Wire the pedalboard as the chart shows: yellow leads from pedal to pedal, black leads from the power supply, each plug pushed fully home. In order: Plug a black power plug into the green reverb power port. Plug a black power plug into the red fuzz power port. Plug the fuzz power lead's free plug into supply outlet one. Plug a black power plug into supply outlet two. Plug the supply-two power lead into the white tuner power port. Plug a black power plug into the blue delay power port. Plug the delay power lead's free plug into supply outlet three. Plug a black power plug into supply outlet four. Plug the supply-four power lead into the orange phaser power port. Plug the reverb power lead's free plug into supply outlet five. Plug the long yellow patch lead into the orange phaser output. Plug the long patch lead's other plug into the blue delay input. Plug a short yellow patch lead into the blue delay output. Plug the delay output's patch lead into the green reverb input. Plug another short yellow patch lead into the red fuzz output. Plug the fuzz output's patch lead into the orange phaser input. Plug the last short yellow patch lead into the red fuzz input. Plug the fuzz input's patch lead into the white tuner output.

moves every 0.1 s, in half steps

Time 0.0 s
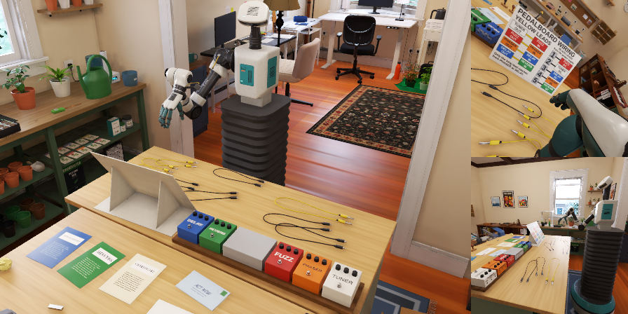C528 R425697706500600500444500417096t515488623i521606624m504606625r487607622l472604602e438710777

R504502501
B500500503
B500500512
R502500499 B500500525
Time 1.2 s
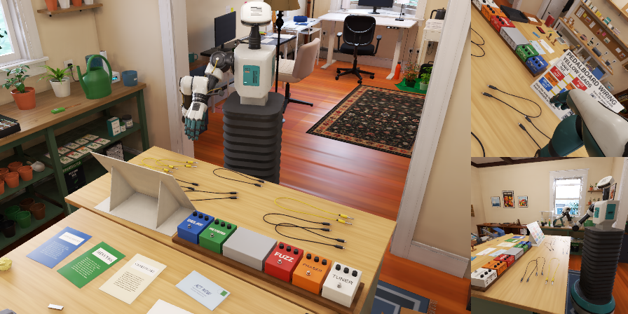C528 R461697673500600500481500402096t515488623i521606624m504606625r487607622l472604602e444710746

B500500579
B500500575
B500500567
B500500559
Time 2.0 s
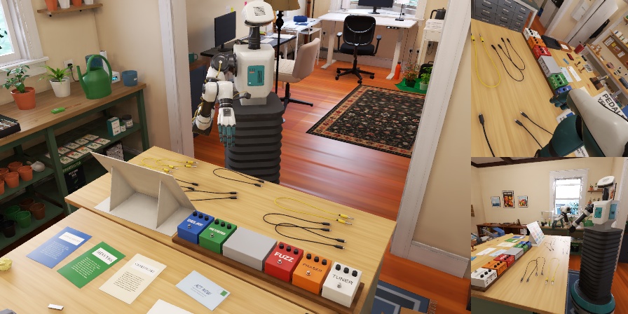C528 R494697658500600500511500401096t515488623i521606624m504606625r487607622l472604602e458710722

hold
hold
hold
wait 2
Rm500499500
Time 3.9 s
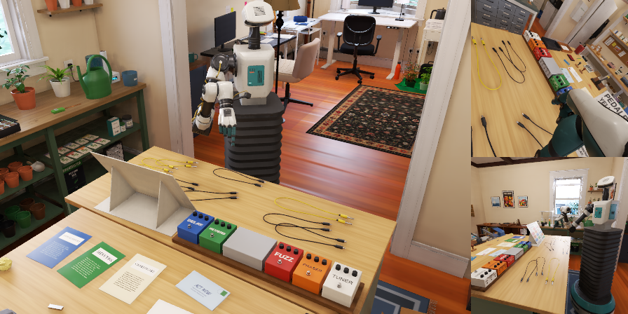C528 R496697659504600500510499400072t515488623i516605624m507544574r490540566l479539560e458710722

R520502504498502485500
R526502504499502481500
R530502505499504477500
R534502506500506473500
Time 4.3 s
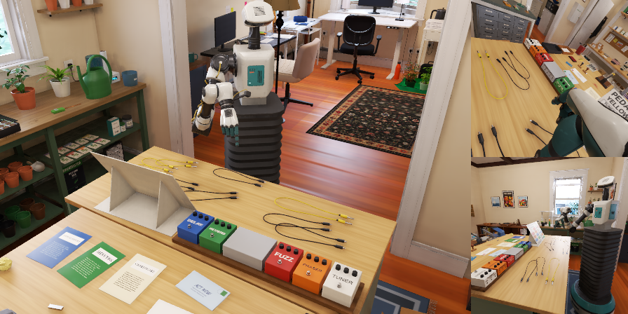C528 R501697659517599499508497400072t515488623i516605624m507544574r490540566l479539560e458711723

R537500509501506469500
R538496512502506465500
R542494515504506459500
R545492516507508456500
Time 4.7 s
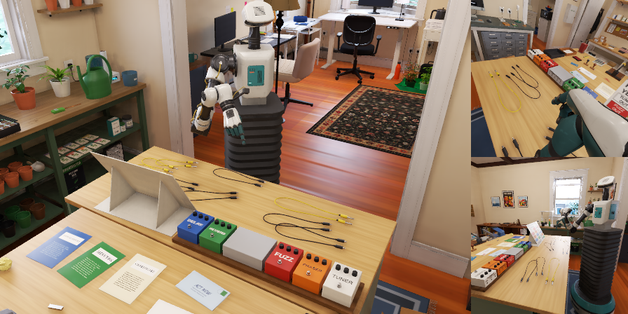C528 R509696661541591499503498400072t515488623i516605624m507544574r490540566l479539560e456713727

R547488518511508451500
R548482521514508448500
R545476524517510444500
R544472526522510440500
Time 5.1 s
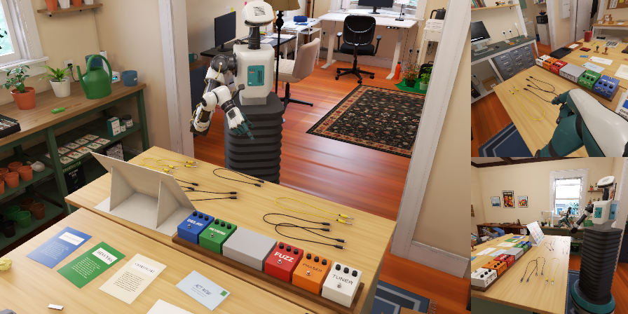C528 R519691665570571504497509400072t515488623i516605624m507544574r490540566l479539560e454715731

R540466527528512435500
R536460527533512433500
R529452528538512430500
R521448527543510425500
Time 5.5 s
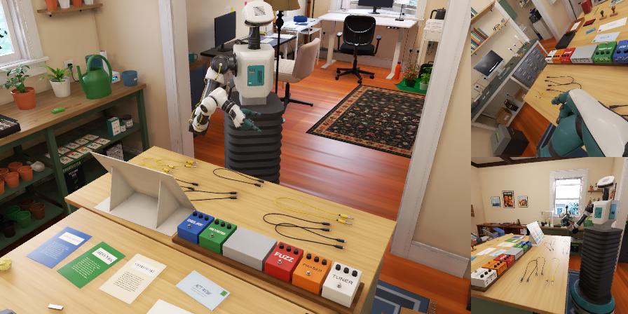C528 R526681671595531509499533405072t515488623i516605624m507544574r490540566l479539560e452717736

R511444524548510423500
R501442519555510423500
R492440514562508420500
R479442506566506420500
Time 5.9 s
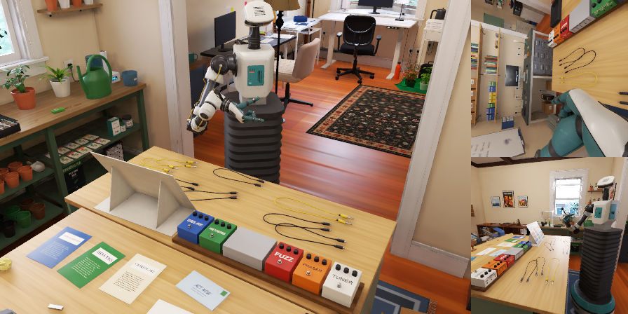C528 R526667674597475504519562424072t515488623i516605624m507544574r490540566l479539560e449718742

R467446498569504416500
R455450489574504416500
R447460482578502415500
R437466475580500414500
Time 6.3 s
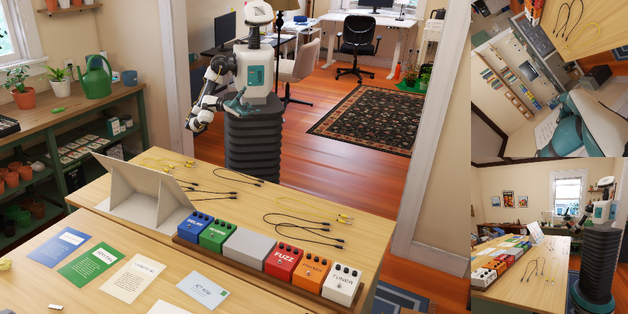C528 R517656671574435481552572454072t515488623i516605624m507544574r490540566l479539560e446719749

R422464462578502409500
R406464451575504404500
R396474444574506399500
R391494440572504399500
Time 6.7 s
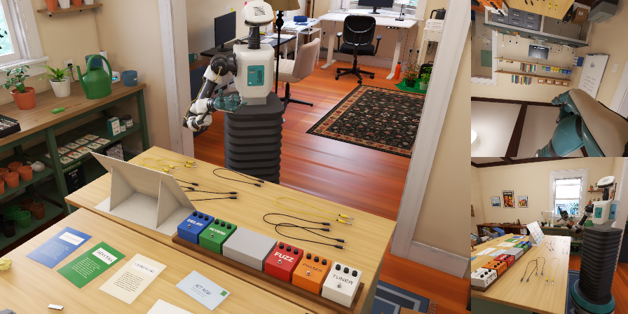C528 R497649660525423441590541485072t515488623i516606624m507544574r490540566l479539560e443719755

R389516439570504398500
R390538442570504398500
R393558445571504396500
R404576452569506397500
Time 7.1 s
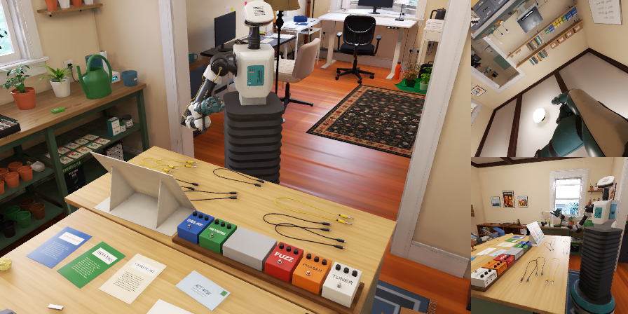C528 R470658646478467408595472487072t515488623i516606624m507544574r490540566l479539560e440718759

R410592458568508399500
R420604467565510401500
R432614477564514405500
R441618488561516408500
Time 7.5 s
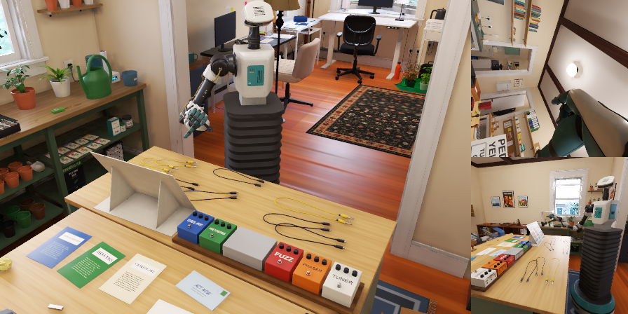C528 R456678640470522407564433463072t515488623i516606624m507544574r490540566l479539560e437717763

R454622499560518412500
R462622507558522417500
R472616517554524424500
R479594521548526437500
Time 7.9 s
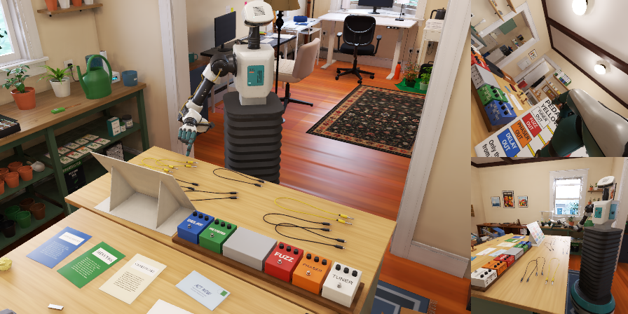C528 R447706643488572432511433427072t515488623i516606624m507544574r490540566l479539560e435716766

R483572520542526450500
R490558520539524462500
R493552523536522465500
R497548524535520469500
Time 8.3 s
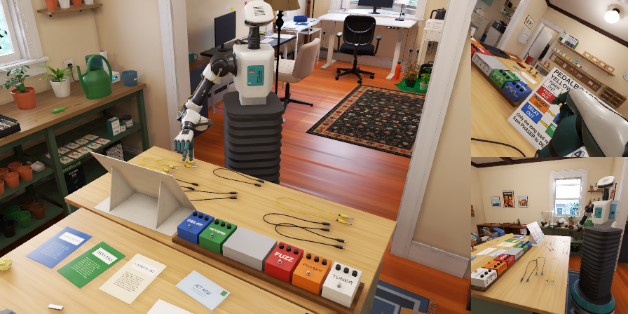C528 R446717647500587451484452414072t515488623i516606624m507544574r490540566l479539560e434716766

R498544527533518472500
R500540527530518476500
R503536526527516479500
R505534526527514481500
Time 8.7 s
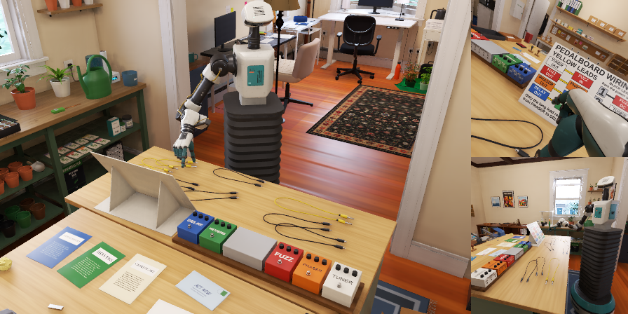C528 R446726654513595471465477409072t515488623i516606624m507544574r490540566l479539560e433715765

R505528525524512484500
R504524522521512485500
R504520520518512489500
R506516516515508492500
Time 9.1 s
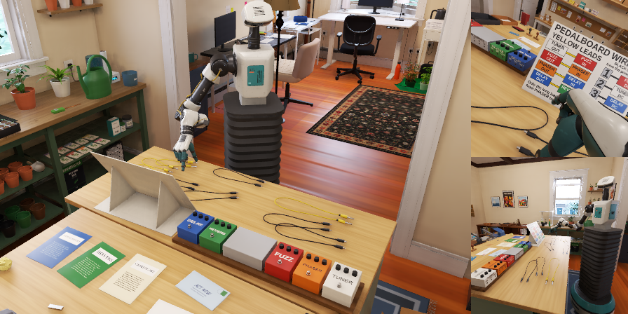C528 R446730658520596482457492410072t515488623i516606624m507544574r490540566l479539560e432714764

R506512514512506493500
R503510509510504495500
R502508507
R503506503502502499500
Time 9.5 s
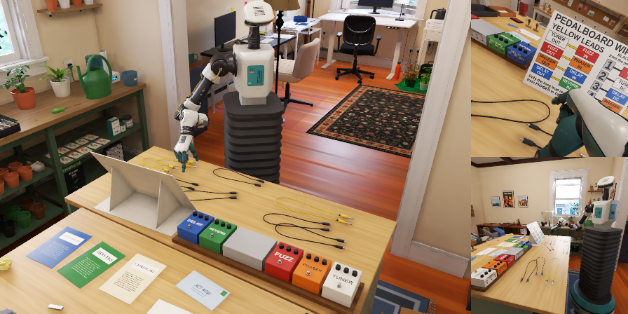C528 R447732661523597488454500411072t515488623i516606624m507544574r490540566l479539560e431713764

hold
hold
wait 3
R504502499
hold
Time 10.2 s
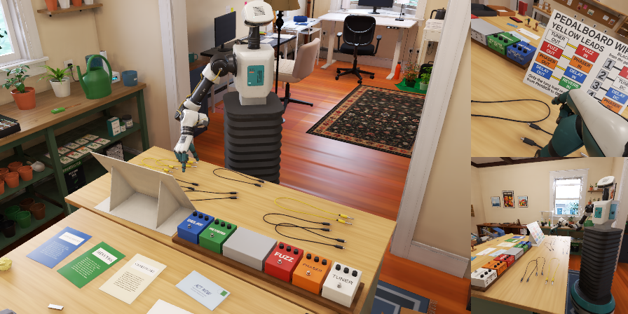C528 R447732661523597488454500411072t515488623i516606624m507544574r490540566l479539560e432714764

hold
hold
R510504495500498500500t500511501i500489501
R521506487501494498500
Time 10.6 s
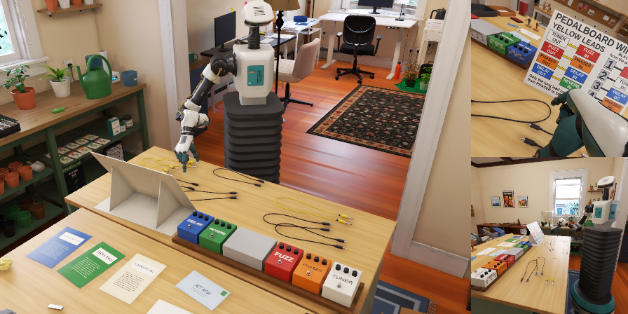C528 R448732661523597488454500411063t515493624i516599625m507544574r490540566l479539560e433714763

R536508477499488496500t500513501i500486501
R552510468499484496500t500512500i500487500
R564516461498480493500t500513500i500486500
R574518455498478493500t500512500i500488500
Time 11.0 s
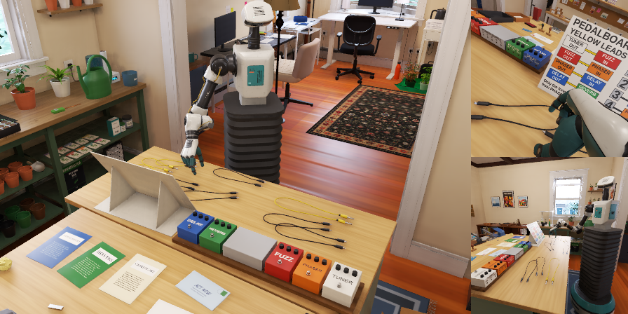C528 R456734655528596490463501407042t515507624i516584625m507544574r490540566l479539560e445720757

R577518452498476493500t500512500i500488500
R578516450496474493500t500511500i499488500
R577516452497474491500t500509500i500490500
R575518454498476491500t500509500i500495500
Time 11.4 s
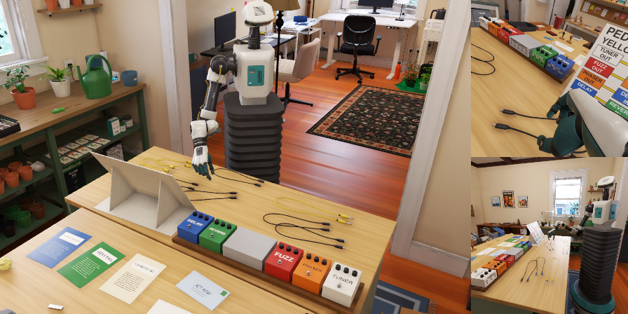C528 R473738645535593495482501402020t515521624i515569625m507544574r490540566l479539560e460724747

R577516452498476491500t500502499i500496499
R575518452497476491500t501513497i502485496m500500498r500501498l500500498
R574522455496478493500t500503499i500497499m499500500r500500499l500500499
R569530464498482493500t501511498i501491498m500500498r500500498l500501498
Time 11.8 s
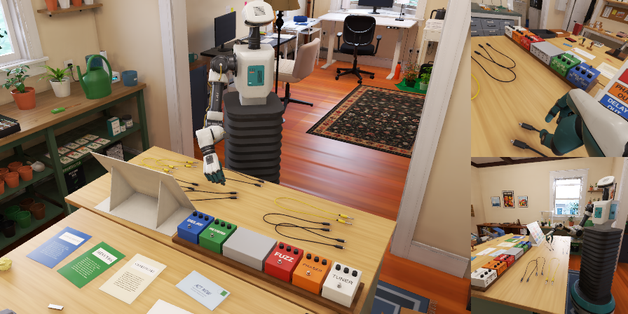C528 R486741636540592499496501400006t516530623i516559623m506544573r490540565l479539559e471722738

R559540478499488496500t500498501i499504502m500500501r500500501l500500501
R545546490499494498500t500505499i500496499m500500498r500500499l500500499
R530540499t499494502i499508502m500500501r500500501l500500501
R518528501m500500501r500500501
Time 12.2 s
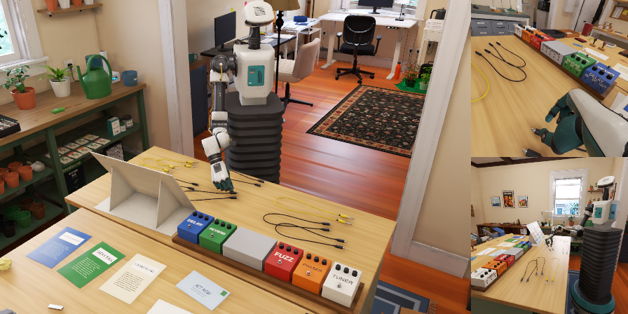C528 R496749633542591501502500400008t515530623i516562624m506544573r490540565l478539559e479722735

hold
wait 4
R501500502
R501500504
hold
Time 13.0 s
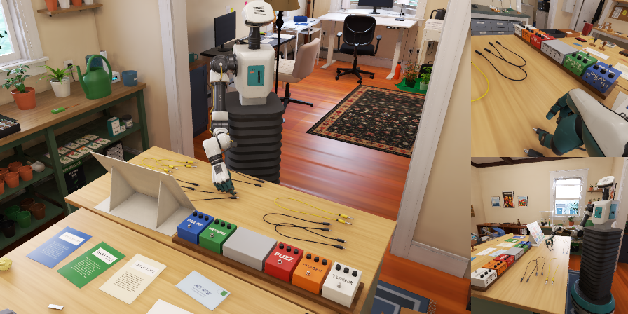C528 R496750633542591501502500400014t515526625i515567625m506544574r490540566l478539559e480722736

hold
hold
R501504502
R501508502498498499500
R501514502496498501500
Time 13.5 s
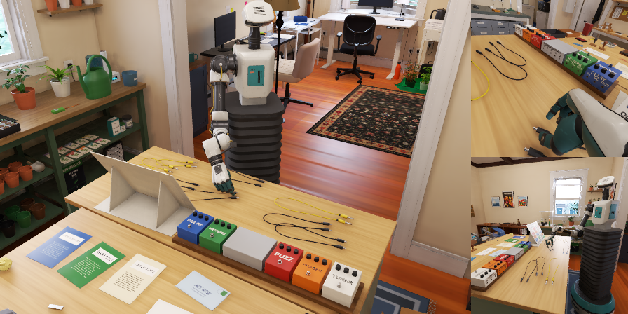C528 R496751634542591501502499400014t515526625i515567625m506544574r490540566l478539559e479722736

R499520502494498500500
R501526502494500500500
R501530502494500500500
R504528501
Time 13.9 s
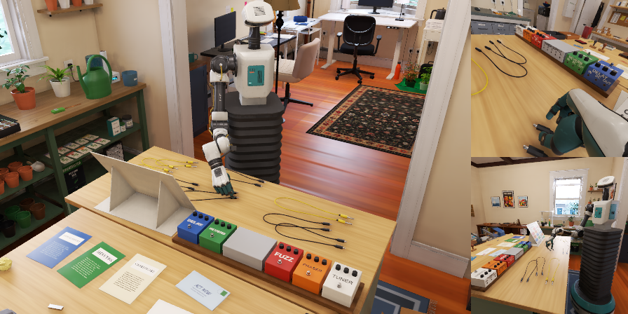C528 R496756634542591497503495400014t515526625i515567625m506544574r490540566l478539559e479723738

R502524501498498499500
R502518501
R500512500
hold
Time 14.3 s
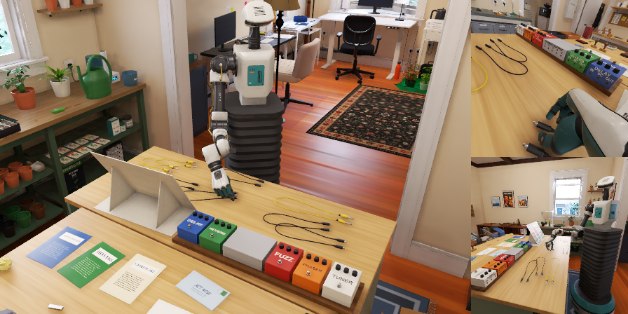C528 R496758633543590497504495400014t516526625i515567625m506544574r490540566l478539559e479723738

hold
hold
R504504501t499506500i500496500
hold
Rt499507500i500495500
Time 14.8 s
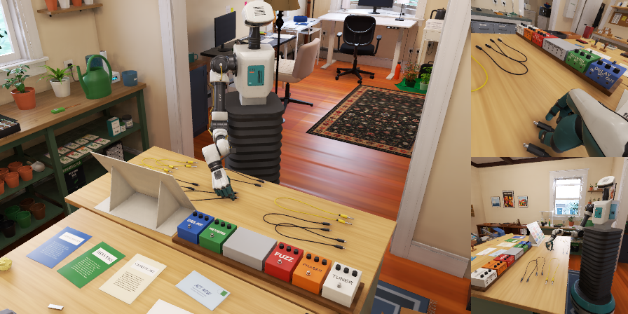C528 R496758633542590497504495400009t516530625i516563625m506544574r490540566l478539559e479723738

Rt499506500i500495500
Rt499506499i500495500
Rt499506499i501495500
Rt499506499i501495500
